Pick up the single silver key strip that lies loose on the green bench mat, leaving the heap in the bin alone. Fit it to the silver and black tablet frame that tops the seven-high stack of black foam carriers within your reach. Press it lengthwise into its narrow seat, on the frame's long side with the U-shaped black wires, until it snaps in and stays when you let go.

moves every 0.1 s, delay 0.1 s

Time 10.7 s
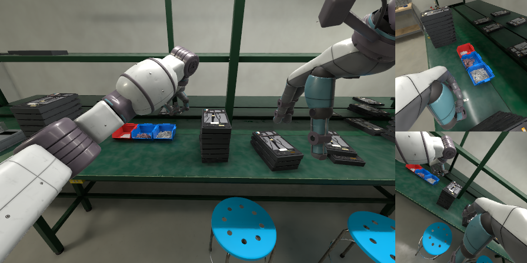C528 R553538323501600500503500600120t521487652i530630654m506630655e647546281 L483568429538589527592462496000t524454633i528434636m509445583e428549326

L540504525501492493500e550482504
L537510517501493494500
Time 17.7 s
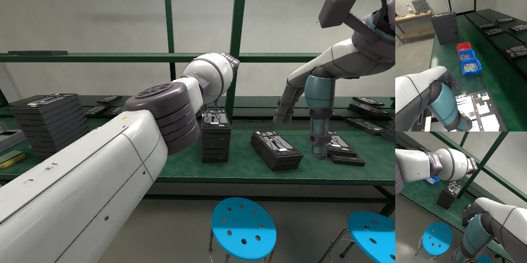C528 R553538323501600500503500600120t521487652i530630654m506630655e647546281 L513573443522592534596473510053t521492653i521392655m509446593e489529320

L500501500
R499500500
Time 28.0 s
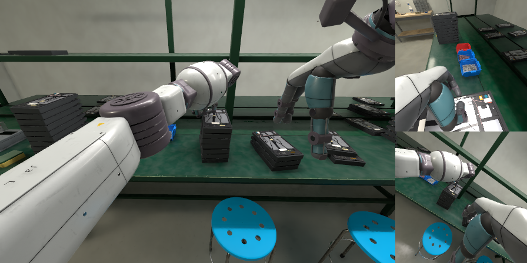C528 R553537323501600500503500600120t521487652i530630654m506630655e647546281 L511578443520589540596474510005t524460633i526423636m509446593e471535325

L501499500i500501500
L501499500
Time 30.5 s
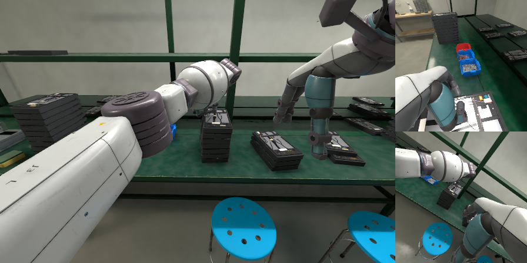C528 R553537323501600500503500600120t521487652i530630654m506630655e647546281 L512577443520589540596474510005t524460633i526423636m509446593e472534325

hold
L499500500500501500500i500500499
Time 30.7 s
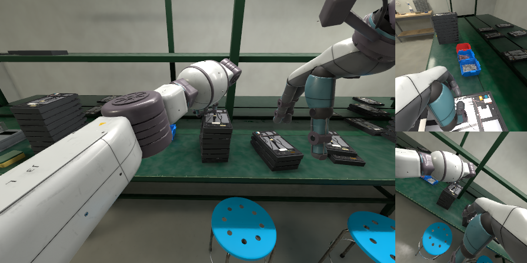C528 R553537323501600500503500600120t521487652i530630654m506630655e647546281 L512577443520589540596474510005t524460633i526423636m509446593e472534325

L498500500
L498499500i500500499
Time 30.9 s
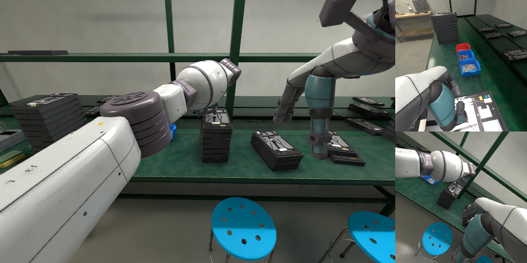C528 R553537323501600500503500600120t521487652i530630654m506630655e646546281 L512577443520589540596474509005t524460633i526423636m509446593e471534325

L499497500
L500497500
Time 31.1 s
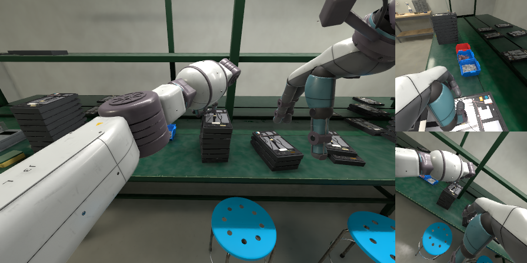C528 R553537323501600500503500600120t521487652i530630654m506630655e647546281 L512577443520589540596474509005t524460633i526423635m509446593e470534325

L502498500
L503499500
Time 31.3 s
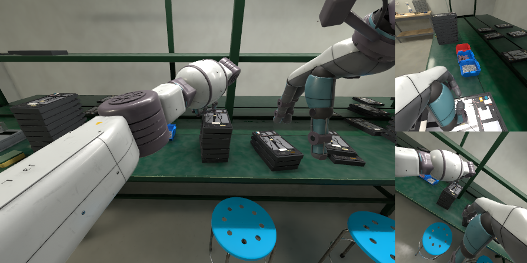C528 R553537323501600500503500600120t521487652i530630654m506630655e647546281 L512576443520589540596474509005t524460633i526423635m509446593e470534325

L504500500
L503502500
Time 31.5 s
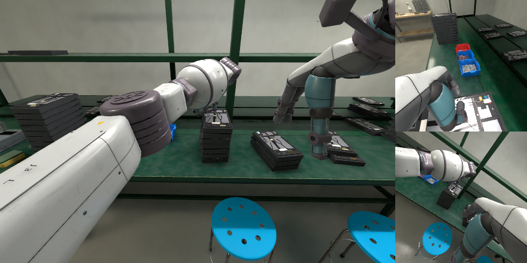C528 R553537323501600500503500600120t521487652i530630654m506630655e647546281 L512576443520589540596474509005t524460633i526423635m509446593e471534325

hold
L499502500
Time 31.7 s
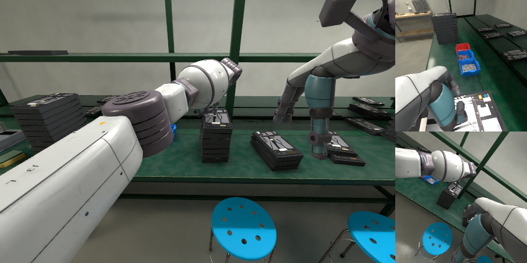C528 R553537323501600500503500600120t521487652i530630654m506630655e646546281 L513576443520589540596474509005t524460633i526423635m509446593e472534325

L499502500
L500502500
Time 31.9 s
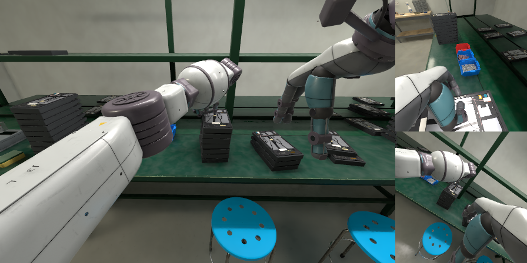C528 R553537323501600500503500600120t521487652i530630654m506630655e647546281 L513577443520589540596474509005t524460633i526423635m509446593e472534325

L500502500
L500503500i500500501
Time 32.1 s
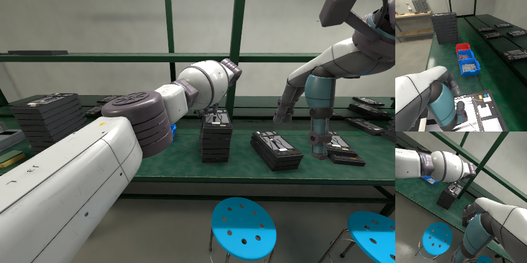C528 R553537323501600500503500600120t521487652i530630654m506630655e647546281 L513577443520589540596474509005t524460633i526424635m509446593e472534325

L500503500
L501503500
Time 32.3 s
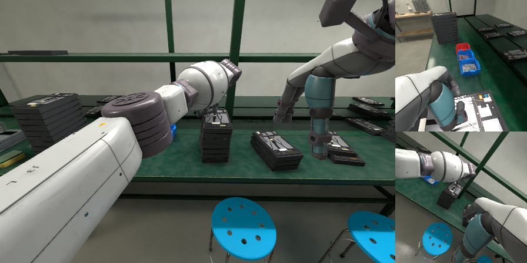C528 R553537323501600500503500600120t521487652i530630654m506630655e647546281 L513577443520589540596474509004t524460633i527424635m509446593e472535325

L501503500
L500500500
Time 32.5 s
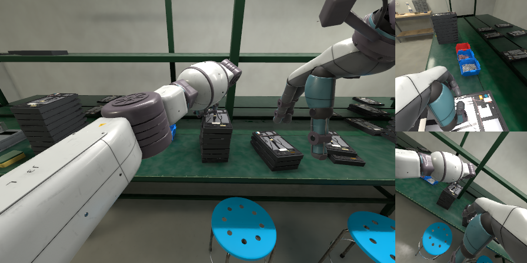C528 R553537323501600500503500600120t521487652i530630654m506630655e647546281 L513578443520589540596474509004t524460633i527425635m509446593e472535325

hold
L501501501i499498502
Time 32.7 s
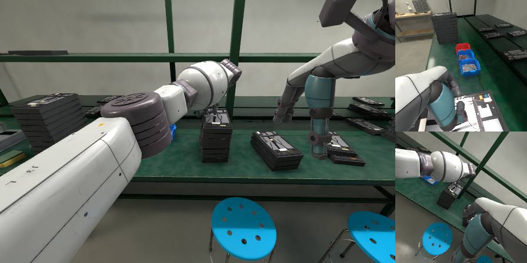C528 R553537323501600500503500600120t521487652i530630654m506630655e647546281 L512577443520589540596474509004t524460633i527424635m509446593e471535325

hold
hold
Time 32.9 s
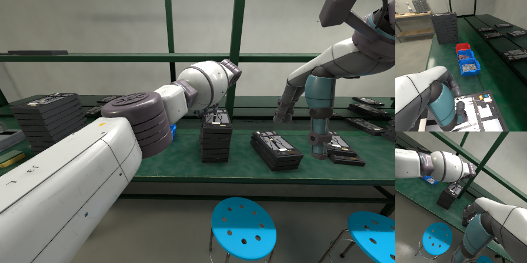C528 R553537323501600500503500600120t521487652i530630654m506630655e647546281 L513577443520589540596474509004t524460633i526424635m509446593e472535325

hold
L501500501
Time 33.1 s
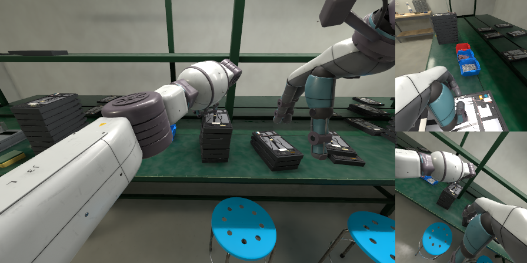C528 R553537323501600500503500600120t521487652i530630654m506630655e647546281 L513577443520589540596474509004t524460633i526424636m509446593e472535325

L501497500
L500495500
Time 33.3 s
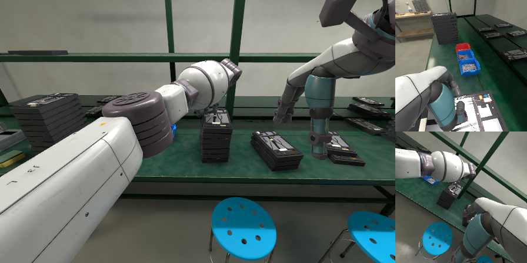C528 R553537323501600500503500600120t521487652i530630654m506630655e647546281 L513577443520589540596474509004t524460633i526424636m509446593e472534325

L498493501i500500499
L497490501
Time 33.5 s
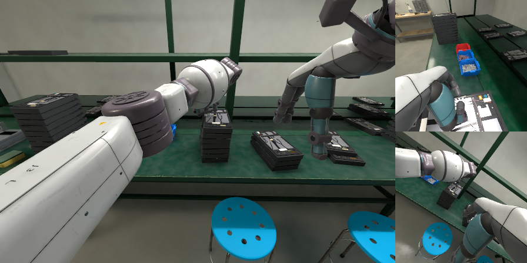C528 R553537323501600500503500600120t521487652i530630654m506630655e647546281 L513576443520589540596474509005t524460633i526423637m509446593e472534325

L497490500i500501499
L498494500
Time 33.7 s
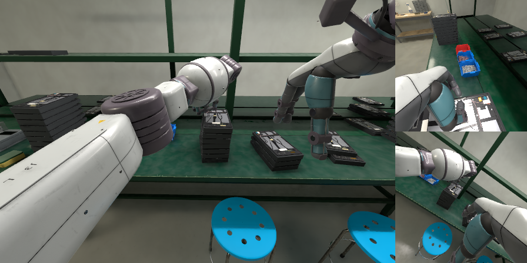C528 R553537323501600500503500600120t521487652i530630654m506630655e647546281 L512574443520589540596474509005t524460633i526423636m509446593e472533325

L499498500
hold
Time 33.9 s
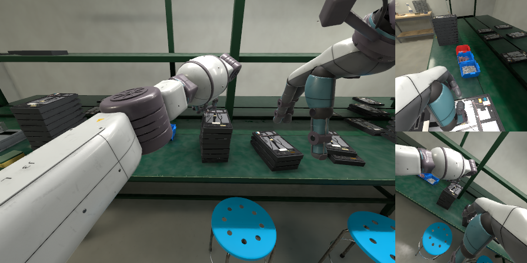C528 R553537323501600500503500600120t521487652i530630654m506630655e647546281 L512572443520589540596474509005t524460633i526424636m509446593e472532325

hold
L495489498t500502500i500498500e492490501
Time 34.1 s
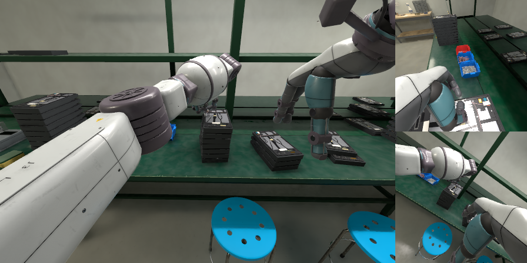C528 R553537323501600500503500600120t521487652i530630654m506630655e647546281 L512572443520589540596474509005t524460633i526424636m509446593e472532325

L488477494t500505500i500495500e477483502
L476469488t500508501i499492500e459482505
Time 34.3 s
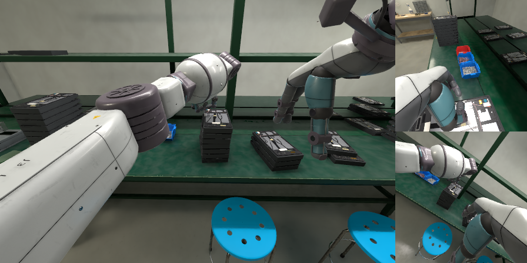C528 R553538323501600500503500600120t521487652i530630654m506630655e646546281 L510569442520589540596474509006t524460633i526423636m509446593e470531325

L467469482t500507500
L462472480
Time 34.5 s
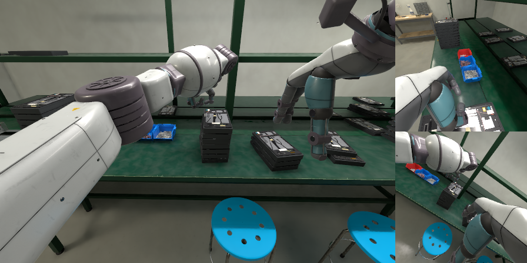C528 R553538323500600500503500600120t521487652i530630654m506630655e646546281 L505563439520589541596475509013t524465634i526418636m509446593e462527326

L461478478
L464484479
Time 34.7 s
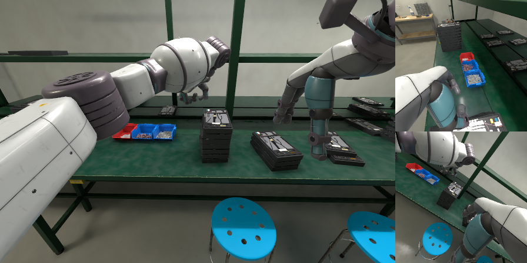C528 R553538323500600500503500600120t521487652i530630654m506630655e647546281 L497557435520589541596474508017t524468633i525416636m509446593e449525327

L469488481e457497495
L477492486e472496497
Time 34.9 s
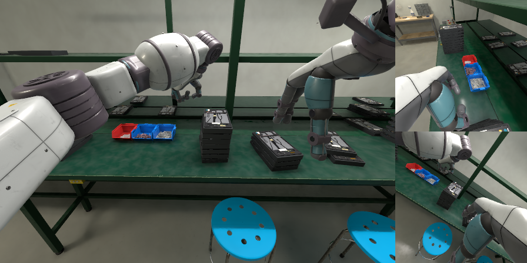C528 R553538323500600500503500600120t521487652i530630654m506630655e647546281 L489553430520589541596474508017t524468633i525416636m509446593e437525326

L485495491e481497496
L493497495
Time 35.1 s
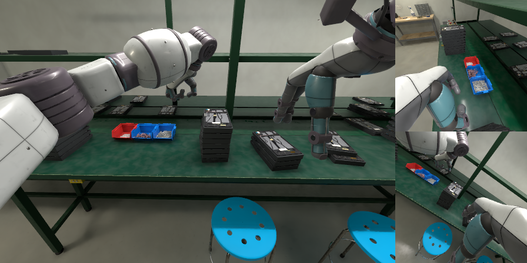C528 R553537322501600500503500600120t521487652i530630654m506630655e647546281 L485551427520589541596474508017t524468633i525416636m509446593e430523325

hold
hold
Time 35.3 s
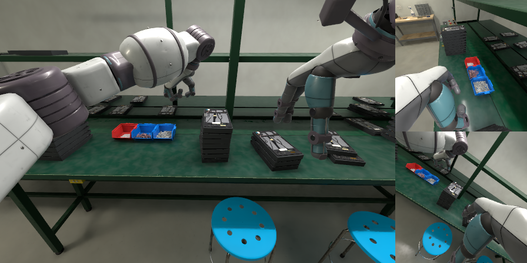C528 R553537323501600500503500600120t521487652i530630654m506630655e647546281 L484551426521589541596474508017t524468633i525416636m509446593e427523324

hold
L500500501
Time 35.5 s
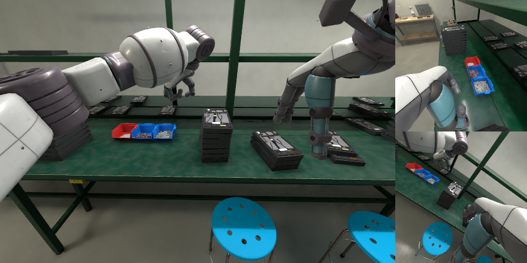C528 R553537323501600500503500600120t521487652i530630654m506630655e646546281 L483551426520589540596474508017t524468633i525416636m509446593e427523324

hold
hold
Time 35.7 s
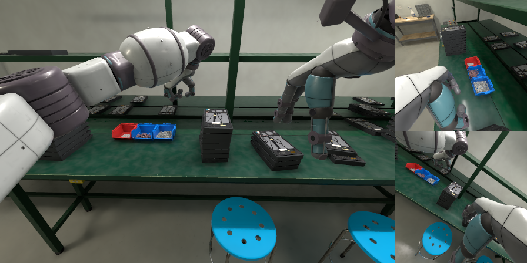C528 R553537323501600500503500600120t521487652i530630654m506630655e647546281 L484551427520589540596474509017t524468633i525416636m509446593e427523324

hold
hold
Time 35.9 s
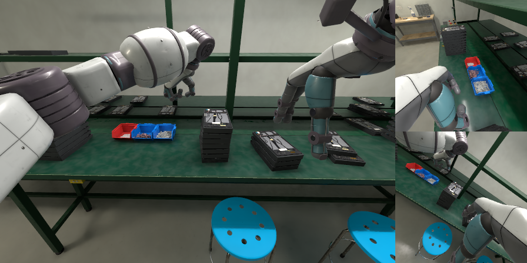C528 R553537323501600500503500600120t521487652i530630654m506630655e647546281 L483551427520589540596474508017t524468633i525416636m509446593e427523325

hold
hold
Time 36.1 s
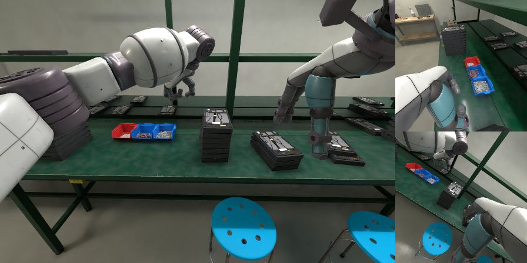C528 R553537323501600500503500600120t521487652i530630654m506630655e647546281 L483551427520589540596474508017t524468633i525416636m509446593e427523324

hold
hold
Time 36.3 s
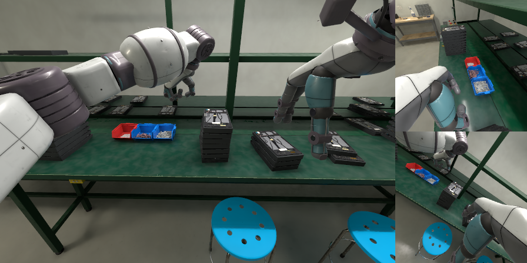C528 R553537323501600500503500600120t521487652i530630654m506630655e647546281 L483551427520589540596474508017t524468633i525416636m509446593e427523324

done
